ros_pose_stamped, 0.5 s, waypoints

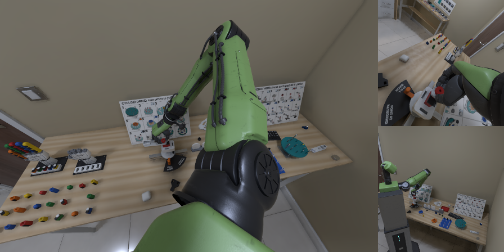R 407 -311 192, -1 -5 -100, 67 74 -5, 17, tips 13 30 124, 24 62 125, 6 63 125, -10 40 61. Base. Head -58 50. Camera 90 -66 757, 34 -54 -77, -85 -53 0
pose: {position: {x: 0.4074, y: -0.3110, z: 0.1923}, orientation: {x: 0.361, y: 0.932, z: -0.026, w: 0.004}}
gripper: {position: 0.0168}
thumb: {thumb_x: 0.0133, thumb_y: 0.0304, thumb_z: 0.1241}
index: {index_x: 0.0244, index_y: 0.0617, index_z: 0.1255}
middle: {middle_x: 0.0063, middle_y: 0.0628, middle_z: 0.1250}
ring: {ring_x: -0.0099, ring_y: 0.0402, ring_z: 0.0605}
base: {forward: 0.0000, left: 0.0000, turn_left: 0.000}
head: {pan: -1.011, tilt: 0.873}

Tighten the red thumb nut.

pose: {position: {x: 0.4078, y: -0.3116, z: 0.1920}, orientation: {x: 0.499, y: 0.866, z: 0.025, w: -0.034}}
gripper: {position: 0.0022}
thumb: {thumb_x: 0.0159, thumb_y: 0.0371, thumb_z: 0.1220}
index: {index_x: 0.0234, index_y: 0.0579, index_z: 0.1242}
middle: {middle_x: 0.0064, middle_y: 0.0592, middle_z: 0.1235}
ring: {ring_x: -0.0099, ring_y: 0.0407, ring_z: 0.0579}
